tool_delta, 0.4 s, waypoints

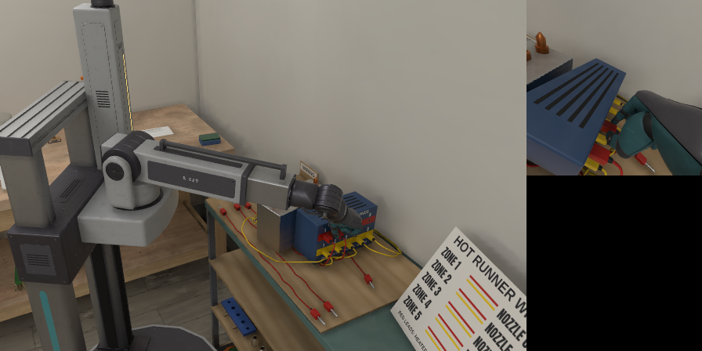R 241 912 1299, -14 96 23, 86 0 52, 0, tips 14 40 120, 15 68 123, 7 32 70, -8 28 64, -17 31 56. Base. Camera 1884, 1 48 88, 100 -1 0

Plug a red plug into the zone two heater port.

R500500500500500500506t501489500i501507500m500500503r500501505l500500501 B500500500
